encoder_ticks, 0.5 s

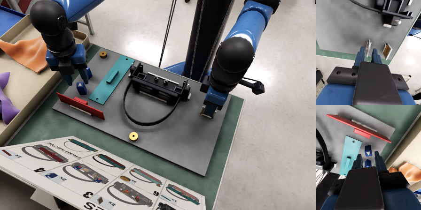R joints -9 31 66 0 -98 -33, 613 -134 82, 0 0 -100, 67 -74 0, 38. L joints 5 4 103 0 -107 -85, 456 251 68, 0 0 -100, -98 -17 0, 24. Torso joints 787. Base. Camera 825 291 632, -44 -27 -86, -56 83 3
1949,2403,2805,2047,938,1668,38,2108,2096,3222,2047,826,1076,24,787,0,0,2048

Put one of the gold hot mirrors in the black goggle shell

1949,2403,2805,2047,938,1668,38,2109,2090,3209,2048,849,1080,0,787,0,0,2048
